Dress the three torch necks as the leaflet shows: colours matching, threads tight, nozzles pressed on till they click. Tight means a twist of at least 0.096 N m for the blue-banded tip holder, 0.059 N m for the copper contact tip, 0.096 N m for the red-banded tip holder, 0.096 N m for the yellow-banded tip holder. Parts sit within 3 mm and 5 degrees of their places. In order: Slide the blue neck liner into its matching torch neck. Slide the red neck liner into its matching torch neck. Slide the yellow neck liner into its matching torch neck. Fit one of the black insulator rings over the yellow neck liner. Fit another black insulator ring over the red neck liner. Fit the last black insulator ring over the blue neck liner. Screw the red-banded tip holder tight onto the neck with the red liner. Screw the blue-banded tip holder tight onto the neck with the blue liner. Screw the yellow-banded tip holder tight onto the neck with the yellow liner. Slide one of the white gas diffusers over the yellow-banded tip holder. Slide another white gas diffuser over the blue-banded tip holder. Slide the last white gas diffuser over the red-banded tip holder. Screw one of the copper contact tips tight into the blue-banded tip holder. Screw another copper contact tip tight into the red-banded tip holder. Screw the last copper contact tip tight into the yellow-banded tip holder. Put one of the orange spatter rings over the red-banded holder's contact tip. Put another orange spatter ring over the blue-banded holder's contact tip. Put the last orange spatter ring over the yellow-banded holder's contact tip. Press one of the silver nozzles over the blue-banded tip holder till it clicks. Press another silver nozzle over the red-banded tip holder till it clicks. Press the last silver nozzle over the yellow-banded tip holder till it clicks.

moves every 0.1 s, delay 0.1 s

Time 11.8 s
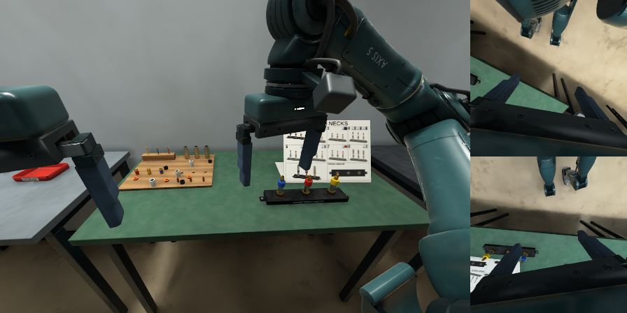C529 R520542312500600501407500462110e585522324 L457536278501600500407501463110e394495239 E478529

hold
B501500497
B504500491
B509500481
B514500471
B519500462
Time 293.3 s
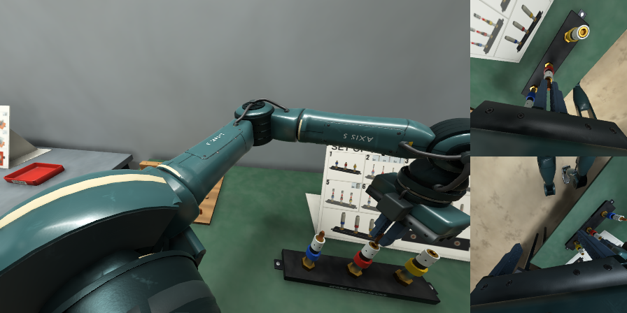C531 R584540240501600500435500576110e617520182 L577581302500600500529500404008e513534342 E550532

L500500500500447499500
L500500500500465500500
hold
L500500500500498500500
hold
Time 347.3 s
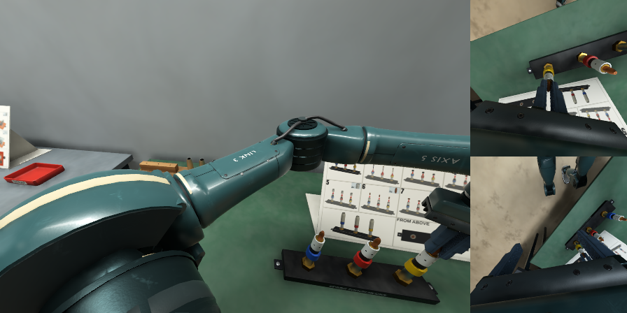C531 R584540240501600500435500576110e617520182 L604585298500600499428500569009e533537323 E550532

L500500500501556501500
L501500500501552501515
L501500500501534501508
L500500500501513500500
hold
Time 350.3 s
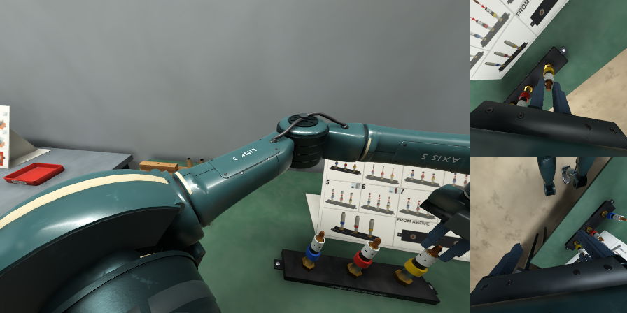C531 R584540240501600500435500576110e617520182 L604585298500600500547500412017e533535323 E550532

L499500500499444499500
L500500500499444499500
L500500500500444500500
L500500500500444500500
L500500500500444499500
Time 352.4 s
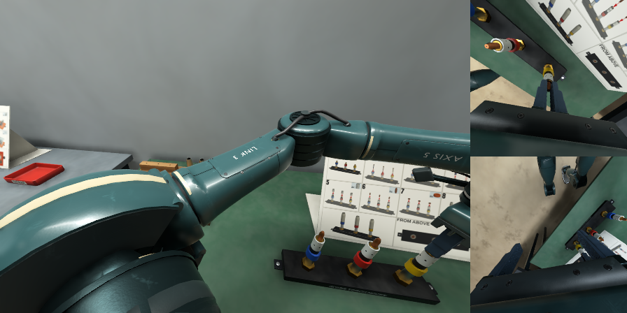C531 R584540240501600500435500576110e617520182 L604585298500600500599500513008e532534323 E550532

L499500499501556501500
L499500499501556501500
L499500499500556501500
L499499499500556501500
L499499499501556501500
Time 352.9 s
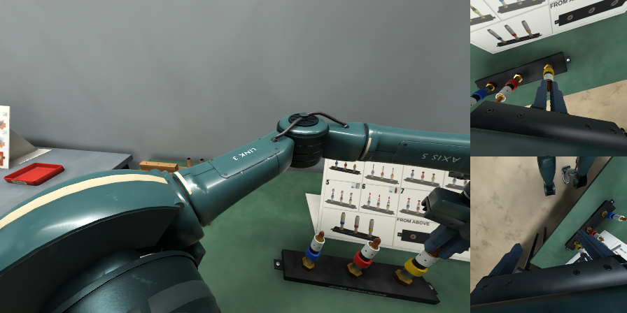C531 R584540240501600500435500576110e617520182 L604585298500600500571500430008e532535323 E550532

L499499499501556501500
L499499499501556501500
L499499500501557502500
L499499500501556502500
L499499500501556501500
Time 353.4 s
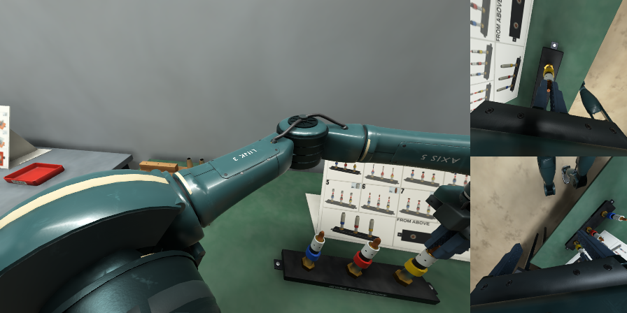C531 R584540240501600500435500576110e617520182 L604586298500600500479500402008e532536323 E550532

L499499500501556501500
L499499500501556501500
L499499500501556501500
L499499500501557501500
L499499500501556501500
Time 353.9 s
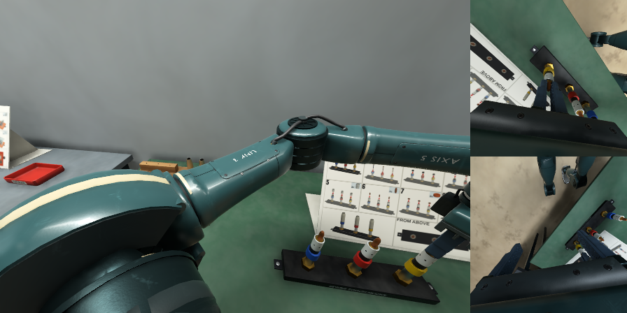C531 R584540240501600500435500576110e617520182 L604586298500600500403500475009e533537323 E550532

L500499499500557501500
L499499499500556501500
L499499499500556501500
L500499500500556501500
L500499500500556501500
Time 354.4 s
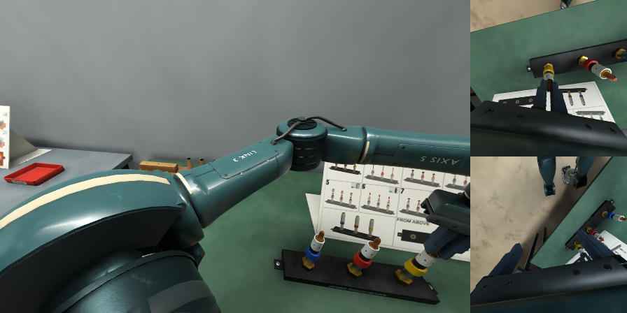C531 R584540240501600500435500576110e617520182 L604585298500600500427500569009e533537323 E550532

L500499500501557501500
L500499500501557501500
L500499500501552501500
L500499500500534500500
L500500500500514500500
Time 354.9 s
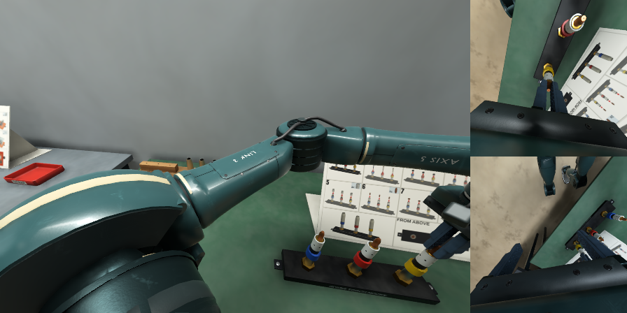C531 R584540240501600500435500576110e617520182 L604585298500600500508500600008e533537323 E550532

hold
hold
L500500500501500500515
hold
hold
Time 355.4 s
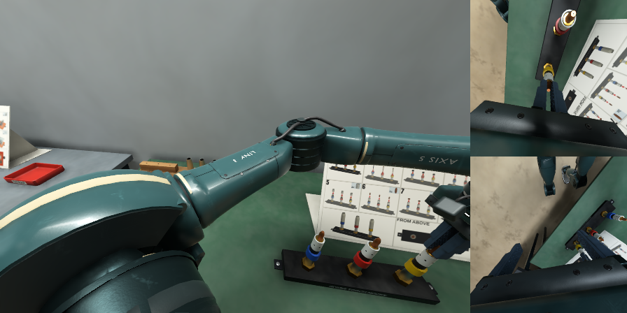C531 R584540240501600500435500576110e617520182 L604585298501600500510500600018e533537323 E550532

hold
L500500500
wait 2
L499487500500495500500
L496476502500490500500
L481478511500488500500
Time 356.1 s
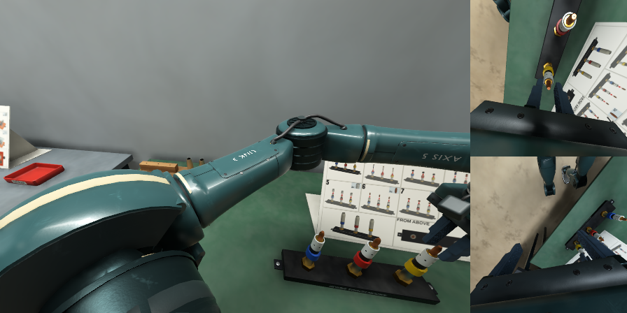C531 R584540240501600500435500576110e617520182 L603580299500600500503500600023e532535323 E550532

L465489522499487500500
L454499530499487500500
L451506531499488500512
L450510529500488501500
L450510529500487501500
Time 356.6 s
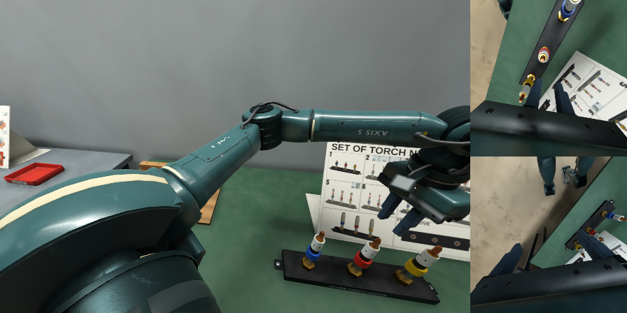C531 R584540240501600500435500576110e617520182 L584579311501600500483500599030e517535339 E550532

L449510528499487501500
L448510527499488501500
L447511526499488501500
L447510525500487501500
L448510524500487501500
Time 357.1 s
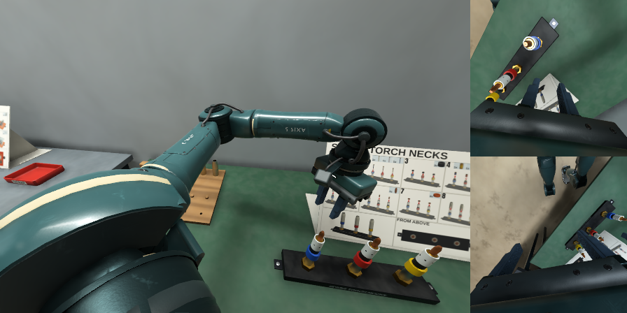C531 R584540240501600500435500576110e617520182 L557584325501600500461500592035e491539353 E550532

L447510523500488501500
L446510522499488501500e440503502
L447509520499488500500
L446509519500487500500
L446509518500487501500
